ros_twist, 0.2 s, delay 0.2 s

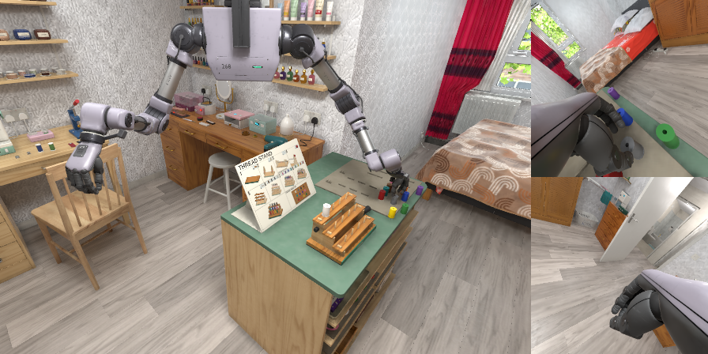R 530 -409 1058, 0 0 -100, 99 -14 0, 3, tips 15 37 125, 21 56 125, 5 55 125, -12 57 122, -30 57 109. L 97 728 813, 0 0 -100, 56 -83 0, 39, tips 14 -20 124, 23 -74 126, 5 -74 125, -11 -40 66, -27 -37 59. Base. Camera 1219 130 1510, -87 -3 -49, -4 100 2

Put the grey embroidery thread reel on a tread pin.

right_twist: {linear: {x: 0.000, y: 0.000, z: 0.000}, angular: {x: 0.00, y: 0.00, z: 0.00}}
right_gripper: {position: 0.004}
right_thumb: {thumb_x: 0.000, thumb_y: 0.000, thumb_z: 0.000}
right_index: {index_x: 0.000, index_y: 0.000, index_z: 0.000}
right_middle: {middle_x: 0.000, middle_y: 0.000, middle_z: 0.000}
right_ring: {ring_x: 0.000, ring_y: 0.000, ring_z: 0.000}
right_little: {little_x: 0.000, little_y: 0.000, little_z: 0.000}
left_twist: {linear: {x: 0.002, y: -0.006, z: -0.054}, angular: {x: 0.00, y: 0.00, z: 0.00}}
left_gripper: {position: 0.038}
left_thumb: {thumb_x: 0.000, thumb_y: 0.000, thumb_z: 0.000}
left_index: {index_x: 0.000, index_y: 0.000, index_z: 0.000}
left_middle: {middle_x: 0.000, middle_y: 0.000, middle_z: 0.000}
left_ring: {ring_x: 0.000, ring_y: 0.000, ring_z: 0.000}
left_little: {little_x: 0.000, little_y: 0.000, little_z: 0.000}
cmd_vel: {linear: {x: 0.000, y: 0.000}, angular: {z: 0.00}}
